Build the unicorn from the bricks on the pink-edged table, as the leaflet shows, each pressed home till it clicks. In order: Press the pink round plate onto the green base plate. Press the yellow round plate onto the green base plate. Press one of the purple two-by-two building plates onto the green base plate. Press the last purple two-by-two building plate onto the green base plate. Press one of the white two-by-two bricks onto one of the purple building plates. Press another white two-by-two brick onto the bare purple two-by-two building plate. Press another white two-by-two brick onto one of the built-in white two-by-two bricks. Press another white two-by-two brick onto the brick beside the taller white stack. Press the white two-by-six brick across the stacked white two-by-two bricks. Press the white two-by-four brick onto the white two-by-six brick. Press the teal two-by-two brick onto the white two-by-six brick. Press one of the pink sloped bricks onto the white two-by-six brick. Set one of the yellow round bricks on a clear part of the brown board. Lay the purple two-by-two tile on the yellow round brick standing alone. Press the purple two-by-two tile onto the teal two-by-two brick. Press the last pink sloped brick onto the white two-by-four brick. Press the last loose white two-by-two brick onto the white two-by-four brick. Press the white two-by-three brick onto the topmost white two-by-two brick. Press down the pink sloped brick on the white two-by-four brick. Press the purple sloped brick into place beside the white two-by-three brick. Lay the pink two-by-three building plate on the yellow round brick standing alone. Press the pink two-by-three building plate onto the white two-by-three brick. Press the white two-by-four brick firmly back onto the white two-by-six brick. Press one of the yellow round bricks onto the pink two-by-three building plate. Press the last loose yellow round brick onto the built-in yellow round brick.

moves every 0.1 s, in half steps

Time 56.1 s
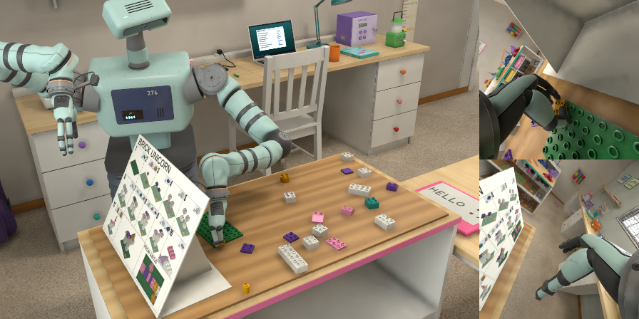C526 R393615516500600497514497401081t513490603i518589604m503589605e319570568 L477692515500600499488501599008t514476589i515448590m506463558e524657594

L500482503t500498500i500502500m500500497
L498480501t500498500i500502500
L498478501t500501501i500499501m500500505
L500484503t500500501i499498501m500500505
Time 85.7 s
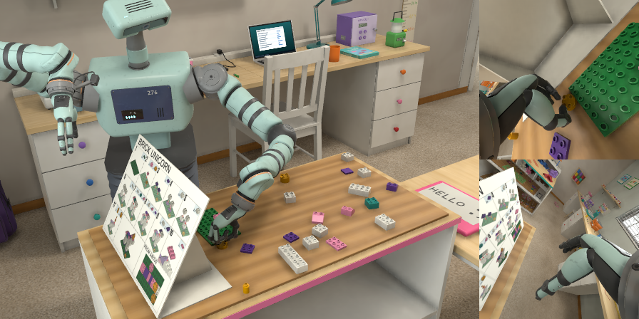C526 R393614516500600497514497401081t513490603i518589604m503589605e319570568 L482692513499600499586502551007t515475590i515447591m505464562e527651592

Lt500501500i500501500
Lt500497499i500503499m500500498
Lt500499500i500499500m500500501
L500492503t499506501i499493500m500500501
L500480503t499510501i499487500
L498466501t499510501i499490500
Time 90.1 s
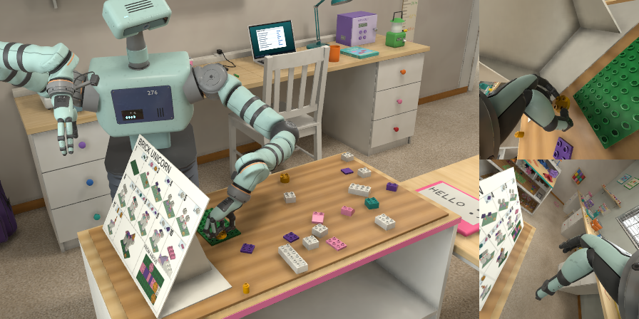C526 R393615516500600497514497401081t513490603i518589604m503589605e319570568 L480686514498600498580502559016t514481591i514441592m505462554e529649593

L494472508501462502500
L491482511500456503500e510502515
L489490512500454503500e506508513
L489496512500452503500e503508510
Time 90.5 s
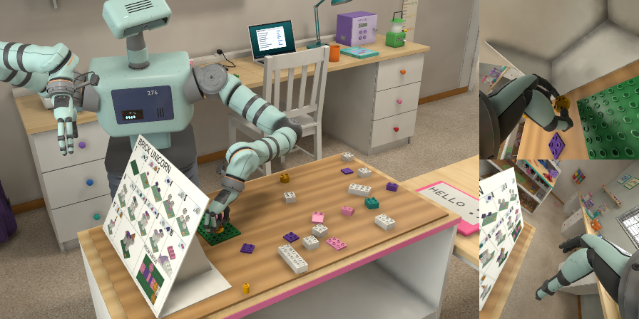C526 R393615516500600497514497401081t513490603i518589604m503589605e319570568 L478683516497600498556503583016t514481591i514441592m505462554e532648597

L489502512500452503500e499512508
L489504512500454503500e493518504
L489508512500460500500
L491512511500466500500
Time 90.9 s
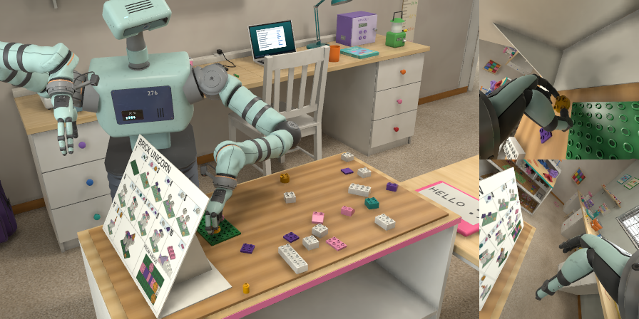C526 R393615516500600497514497401081t513490603i518589604m503589605e319570568 L476684518497600497529504596016t514481591i514441592m505462554e532651598

L494514505498480501500
L495516504
L498510504
hold
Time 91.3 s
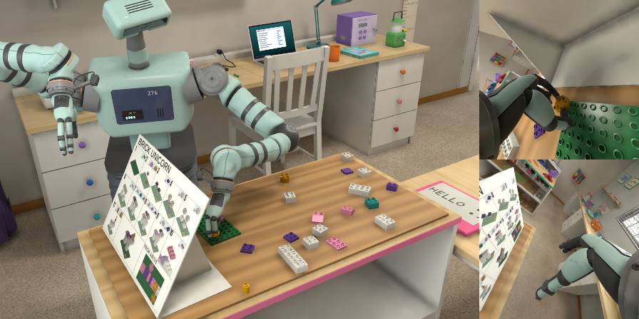C526 R393615516500600497514497401081t513490603i518589604m503589605e319570568 L475688519497600496521505598016t514481591i514441592m505462554e530654599

hold
hold
L495500509500502500500
L493504516500504500500
L496508514
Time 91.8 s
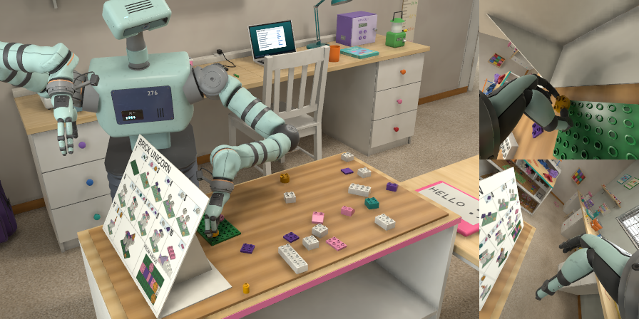C526 R393615516500600497514497401081t513490603i518589604m503589605e319570568 L475689520497600496522505597016t514481591i514441592m505462554e531654600

L500512506t499496499
L498514501
L498512501
L500508503
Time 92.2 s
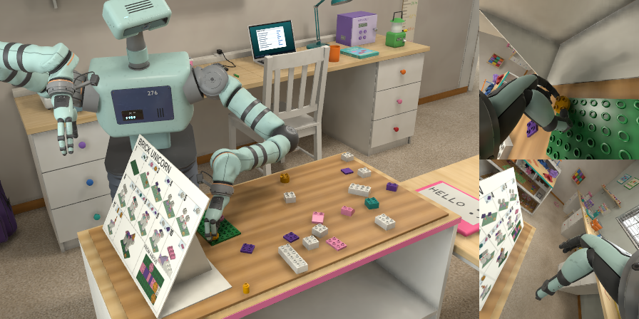C526 R393615516500600497514497401081t513490603i518589604m503589605e319570568 L475692521496600496523505597017t513481591i514441592m505462554e530656601

L501504502
Lt501495499
Li500502500
L498498501
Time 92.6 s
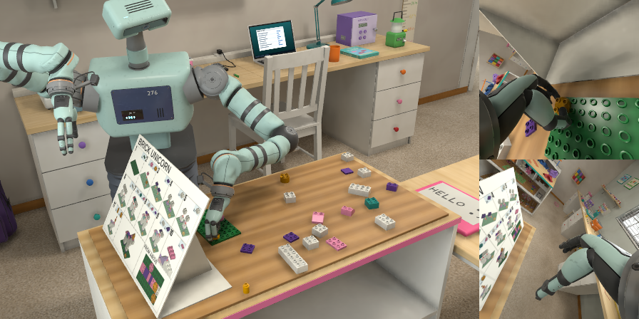C526 R393614516500600497514497401081t513490603i518589604m503589605e319570568 L475693521496600496523505597010t514477590i515447590m505462554e530656601

Lt501498500i500502500
Lt500498500
Lt500497500i500503500
hold
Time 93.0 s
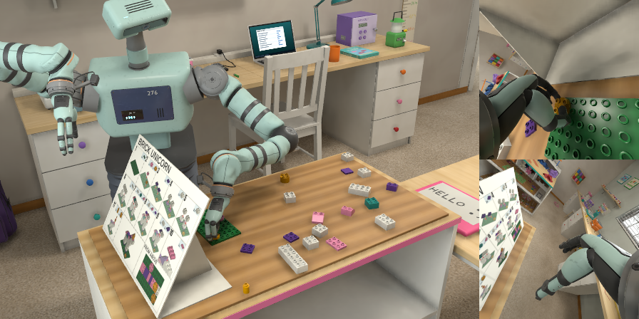C526 R393615516500600497514497401081t513490603i518589604m503589605e319570568 L475693521496600496523505597007t514475590i515448590m505462554e530656601

L500496503t501497500i501503500
L500492503i500501500
L500490503t501499500m500500501
L500488503i499499500m500501502
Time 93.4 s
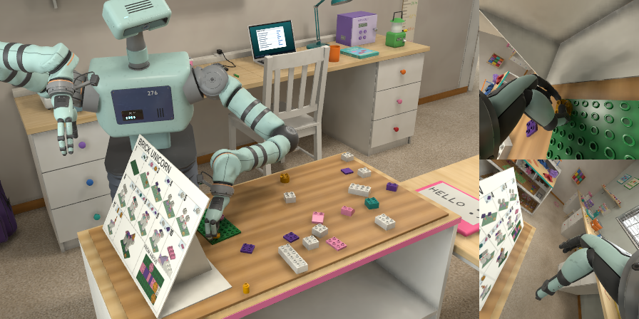C526 R393615516500600497514497401081t513490603i518589604m503589605e319570568 L475692521497600496523504597004t515473590i515450591m505462554e530656601

Li500498500m500501503
L498494501t500501500m500501503
Lt500502501i500498501m500500505
Lm500500505
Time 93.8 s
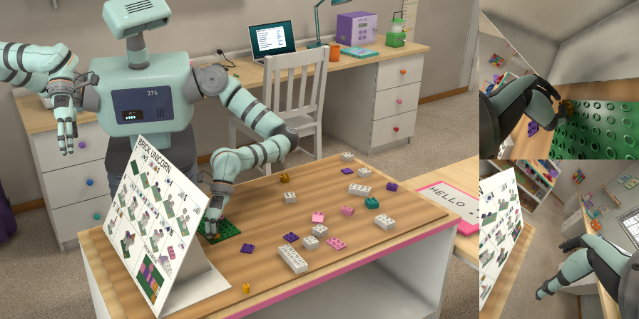C526 R393614516500600497514497401081t513490603i518589604m503589605e319570568 L475691521497600496523505597005t515473590i515448591m506464558e530656601

hold
hold
L500490503
L500482503t499502500i499497500
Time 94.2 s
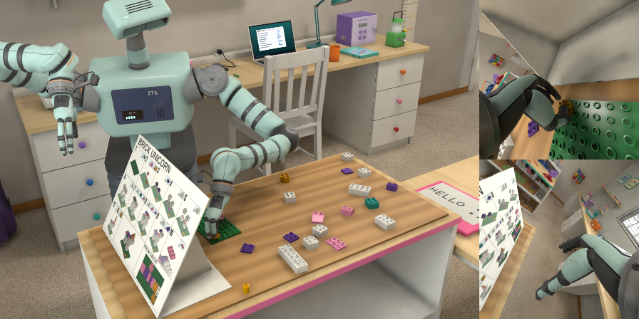C526 R393615516500600497514497401081t513490603i518589604m503589605e319570568 L475691521496600496523504597007t515474591i515447592m506463562e531655601

L500476500502498496500t499508500i499492500
L500474500503498495500t498513500i498487499
L498476501503498495500t499510500
L498482501t499506500i499494500
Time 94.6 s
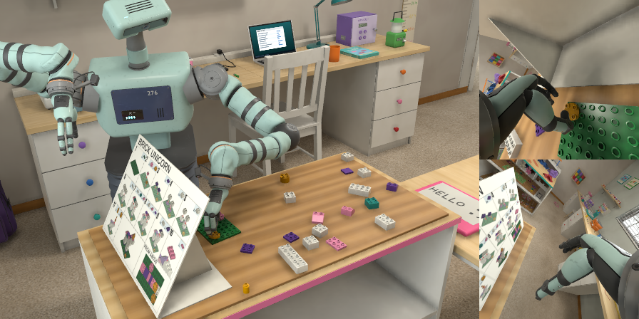C526 R393614516500600497514497401081t513490603i518589604m503589605e319570568 L475686521499600498522503598021t513484591i514437591m506463562e531653598

L498488501500500500500
hold
hold
hold
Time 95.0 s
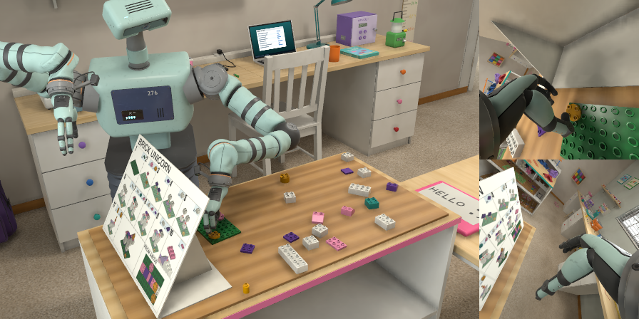C526 R393614516500600497514497401081t513490603i518589604m503589605e319570568 L475685521500600498521502598026t513487591i513434592m506463562e531652598

L503500513496500501500t500505501i500496501
L503502526491500502500
L507506539485498504500
L510508546481498505500
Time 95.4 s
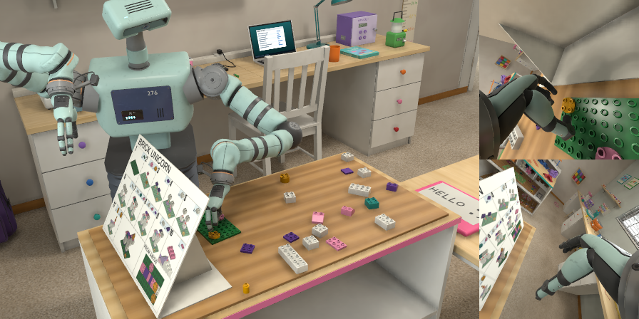C526 R393615516500600497514497401081t513490603i518589604m503589605e319570568 L476686525498600492521509597032t513491592i513430593m506463562e533654604

L508504538484500503500
L502502524491500502500
R498498501
L500498503
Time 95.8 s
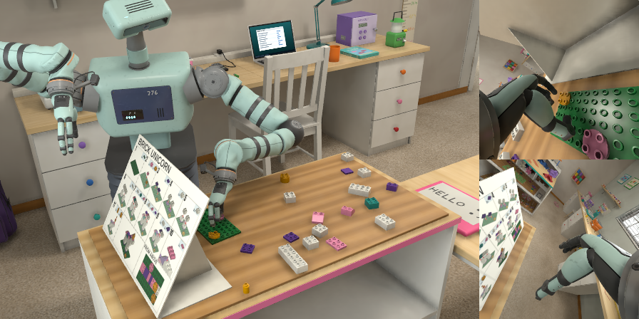C526 R393614516500600497514497401081t513490603i518589604m503589605e319570568 L477687531496599484520517597033t513492592i513430593m506463562e536656612

hold
hold
L497496505500494500500t500502503i500497503
L492496506500484500500t500507508i500491509
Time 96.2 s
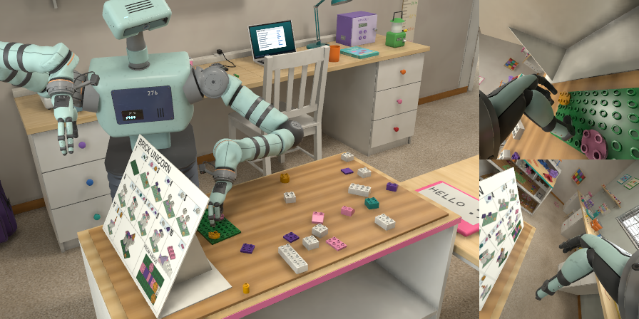C526 R393614516500600497514497401081t513490603i518589604m503589605e319570568 L477687531496599484518517597033t513492592i513429593m506463562e536656612

L488496507502468499500t500507509i500493509
L486496509503458497500
L486494509502458499500t500502503i500499502
L486494509502462499500t500501501
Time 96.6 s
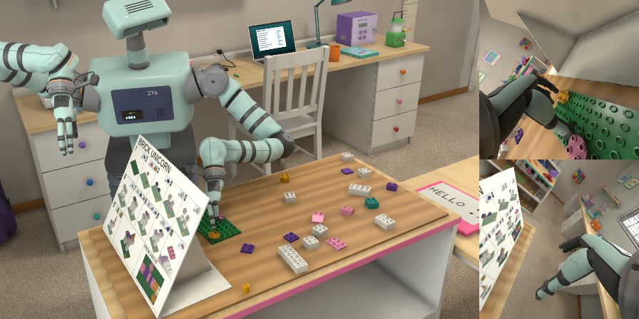C526 R393615516500600497514497401081t513490603i518589604m503589605e319570568 L474686533501599485488515598044t513499601i513421602m506463562e528664609

L490494506502472499500
L494496505502484499500t500501500
L497504505
L498514504500498500500
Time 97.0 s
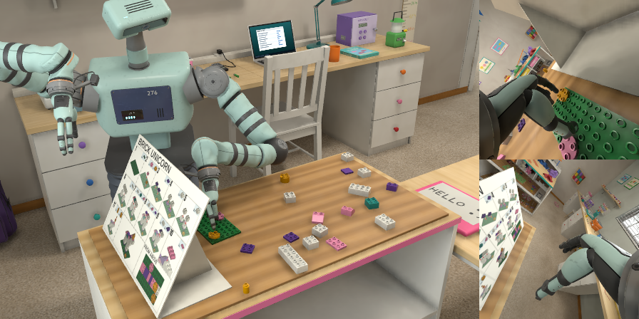C526 R393614516500600497514497401081t513490603i518589604m503589605e319570568 L473687533503599486478514596046t513500602i513421603m506463562e522669606

L500514503
L500510500
L500506500499500498500
hold
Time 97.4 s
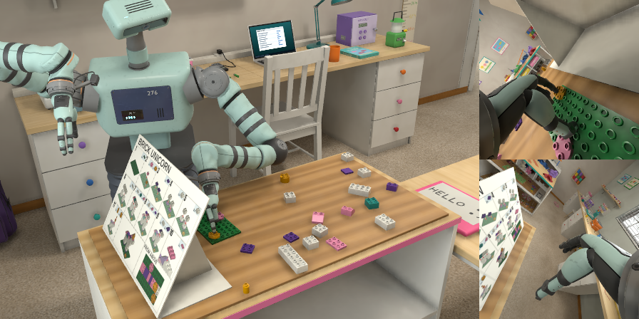C526 R393615516500600497514497401081t513490603i518589604m503589605e319570568 L473690533504599486477515596046t513500602i513421603m506463562e522670608

L500498503
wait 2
L498498501
Lt500502502i500498502
L499498498501502502500t501502503i500498503
L499498496503506500500t500502502i500498502
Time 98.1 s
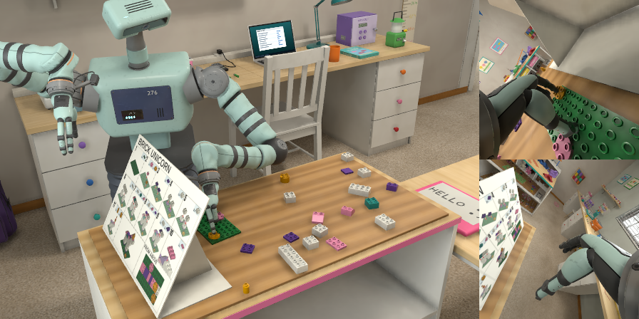C526 R393614516500600497514497401081t513490603i518589604m503589605e319570568 L473690533503599487479514597049t513502604i513418605m506463562e522669607

Lt501501501
Lt500501500
hold
hold
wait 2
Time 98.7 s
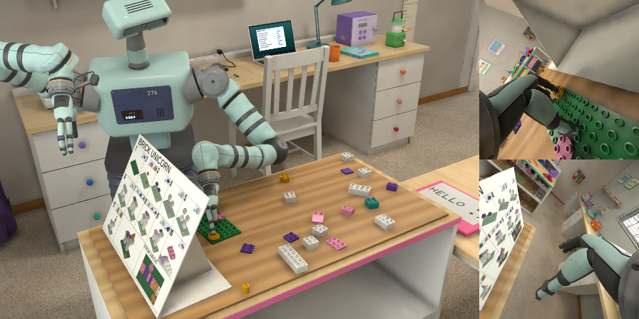C526 R393614516500600497514497401081t513490603i518589604m503589605e319570568 L473690533503599487480513597050t513503604i513418605m506463562e523669607

L498500501504502502500
L500500500507502502500
L500500500504500502500
hold
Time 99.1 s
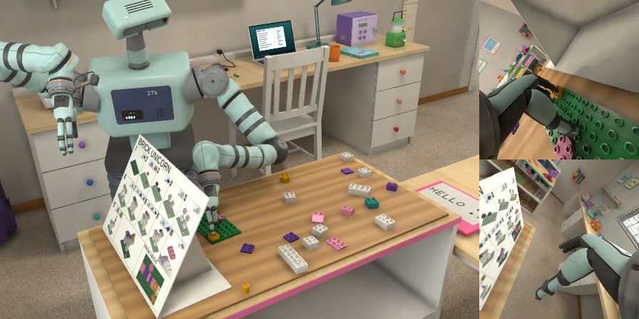C526 R393615516500600497514497401081t513490603i518589604m503589605e319570568 L473690532502600491480509598050t513503604i513418605m506463562e523668606

L500494503499500498500
L501490502496500498500
L500480497
L502474490501500502500
